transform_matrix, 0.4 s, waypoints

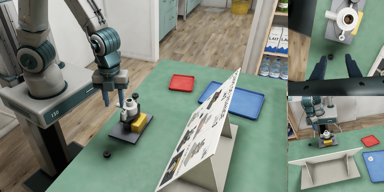R 430 16 189, 0 0 -100, 88 48 0, 40. Camera 891 -442 674, -48 66 -59, 83 56 -4
matrix: -0.483 0.876 0.002 0.430 0.876 0.483 -0.003 0.016 -0.003 0.000 -1.000 0.189; gripper: 0.040

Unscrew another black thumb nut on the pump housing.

matrix: -0.048 0.999 0.002 0.426 0.999 0.048 0.000 0.067 -0.001 0.002 -1.000 0.189
